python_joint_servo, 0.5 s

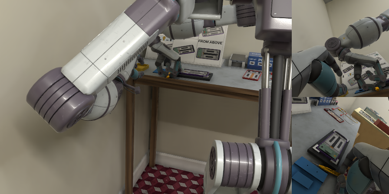R joints 99 -20 -102 64 -98 115 5, 544 300 821, 0 0 -100, -12 -99 0, 0, tips 24 45 133, 27 68 136, 9 54 83. L joints -24 34 20 120 22 30 30, 453 417 883, 88 -31 -36, -41 -10 -91, 12, tips 22 -35 154, 23 -82 155, 9 -54 92. Torso joints 462. Base. Camera -817 214 1254, 92 13 -37, 15 -99 3
right.servo_j([1.729, -0.358, -1.775, 1.121, -1.710, 2.010, 0.079])
right.gripper.move(0.000)
right.move_thumb(0.024, 0.045, 0.133)
right.move_index(0.027, 0.068, 0.136)
right.move_middle(0.009, 0.054, 0.083)
left.servo_j([-0.424, 0.599, 0.342, 2.100, 0.378, 0.519, 0.516])
left.gripper.move(0.012)
left.move_thumb(0.022, -0.035, 0.154)
left.move_index(0.023, -0.082, 0.155)
left.move_middle(0.009, -0.054, 0.092)
torso.move(0.462)
base.move(0.000, 0.000, 0.000)

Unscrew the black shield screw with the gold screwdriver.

right.servo_j([1.761, -0.353, -1.770, 1.143, -1.675, 2.018, 0.091])
right.move_thumb(0.025, 0.049, 0.132)
right.move_index(0.028, 0.065, 0.134)
right.move_middle(0.009, 0.055, 0.079)
left.gripper.move(0.013)
left.move_middle(0.009, -0.054, 0.093)
